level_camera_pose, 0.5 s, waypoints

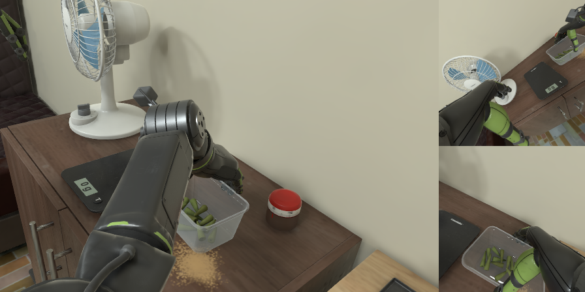R -4 404 546, -18 96 21, 76 0 65, 96, tips 16 -18 120, 21 106 124, 4 100 126, -13 101 122, -28 101 104. L -390 223 645, 0 100 0, -76 0 -65, 96, tips 15 12 123, 21 -106 124, 4 -106 125, -13 -107 122, -28 -104 102. Camera 1283, 4 49 87, 100 -8 0
R499601386482596521576500565096t500500500i500500500m500500500r500500500l500500500 L403556411500600500424500435096t500500500i500500500m500500500r500500500l500500500

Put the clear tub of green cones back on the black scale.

R499595387482596521576500565091t496505501i500496501m500497500r500498500l500499501
